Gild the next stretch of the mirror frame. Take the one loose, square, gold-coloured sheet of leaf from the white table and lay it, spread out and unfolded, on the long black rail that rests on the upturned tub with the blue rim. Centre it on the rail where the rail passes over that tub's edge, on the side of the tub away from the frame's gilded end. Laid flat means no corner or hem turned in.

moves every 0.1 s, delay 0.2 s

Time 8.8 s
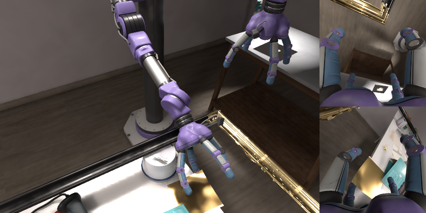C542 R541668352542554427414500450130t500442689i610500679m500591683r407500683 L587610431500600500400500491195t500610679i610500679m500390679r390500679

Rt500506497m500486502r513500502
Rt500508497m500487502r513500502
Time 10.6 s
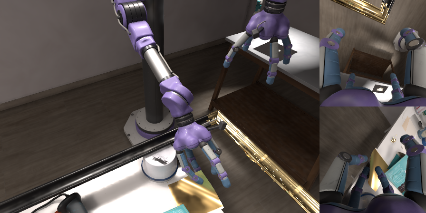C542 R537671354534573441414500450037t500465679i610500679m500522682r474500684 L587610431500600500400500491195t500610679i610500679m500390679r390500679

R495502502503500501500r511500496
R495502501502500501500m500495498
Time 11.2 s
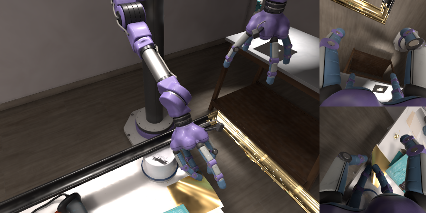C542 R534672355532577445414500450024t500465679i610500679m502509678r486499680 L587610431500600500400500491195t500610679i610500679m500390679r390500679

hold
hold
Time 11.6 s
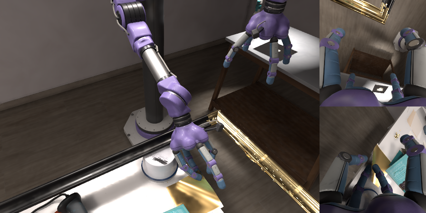C542 R534672355532577445414500450024t500465679i610500679m502509678r487499680 L587610431500600500400500491195t500610679i610500679m500390679r390500679

R505482504499500499500
R505476505497500499500
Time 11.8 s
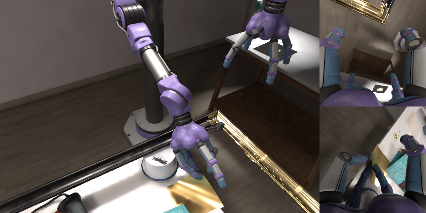C542 R534671355532577445414500449024t500465679i610500679m502509678r487499680 L587610431500600500400500491195t500610679i610500679m500390679r390500679

R505470506497501498500
R503464506496502497500
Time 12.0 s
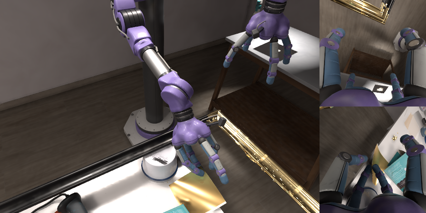C542 R535666356533577444414500449024t500465679i610500679m502509678r487499680 L587610431500600500400500491195t500610679i610500679m500390679r390500679

R500460505494503497500
R494458506493505497500
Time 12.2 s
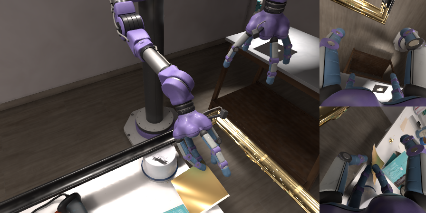C542 R536659358533575442413500450024t500465679i610500679m502509678r487499680 L587610431500600500400500491195t500610679i610500679m500390679r390500679

R489457507491507496500
R483458507489509495500
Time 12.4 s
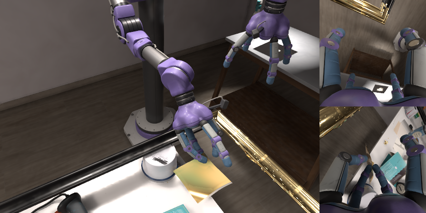C542 R536650359533571438412500453024t500465679i610500679m502509678r487499680 L587610431500600500400500491195t500610679i610500679m500390679r390500679

R482463507489509495500
R488478504493506497500
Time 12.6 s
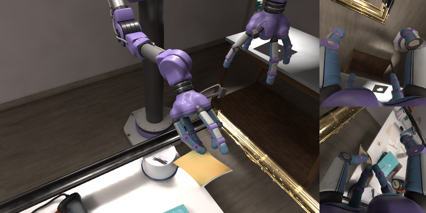C542 R533641360532566432409500458024t500465679i610500679m502509678r487499680 L587610431500600500400500491195t500610679i610500679m500390679r390500679

R496493500
hold
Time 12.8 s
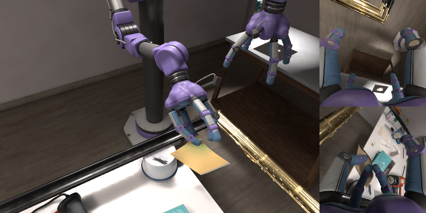C542 R529633361530559425407500463024t500465679i610500679m502509678r487499680 L587610431500600500400500491195t500610679i610500679m500390679r390500679

hold
hold
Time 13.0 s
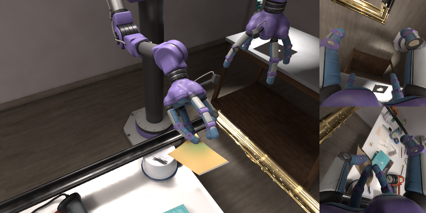C542 R528632361529559424407500464024t500465679i610500679m502509678r487499680 L587610431500600500400500491195t500610679i610500679m500390679r390500679

hold
hold
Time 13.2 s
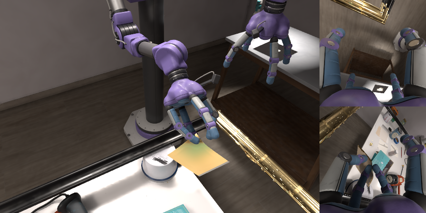C542 R528632361529559424407500464024t500465679i610500679m502509678r487499680 L587610431500600500400500491195t500610679i610500679m500390679r390500679

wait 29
R485487501498503499500
R470475501496506499500
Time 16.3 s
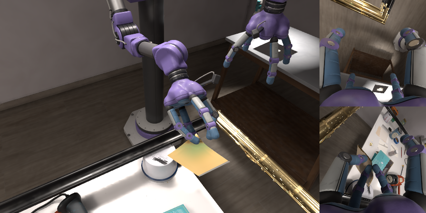C542 R528632361529559424407500464024t500465679i610500679m502509678r487499680 L587610431500600500400500491195t500610679i610500679m500390679r390500679

R462469501495507499500
R461471501495507499500
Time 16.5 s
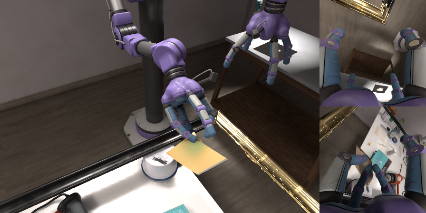C542 R526631361528558423406500466024t500465679i610500679m502509678r487499680 L587610431500600500400500491195t500610679i610500679m500390679r390500679

R459473501495508499500
R456476502495509499500
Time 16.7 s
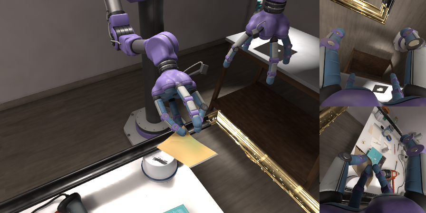C542 R516622361524554419404500472024t500465679i610500679m502509678r487499680 L587610431500600500400500491195t500610679i610500679m500390679r390500679

R454479502494509499500
R452483502494508499500
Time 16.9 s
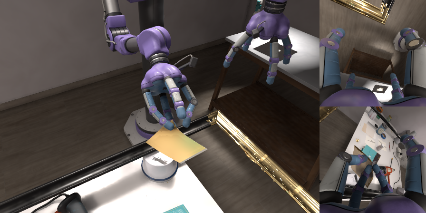C542 R509618361521551417403500476024t500465679i610500679m502509678r487499680 L587610431500600500400500491195t500610679i610500679m500390679r390500679

R452488503495508499500
R453492503495508499500
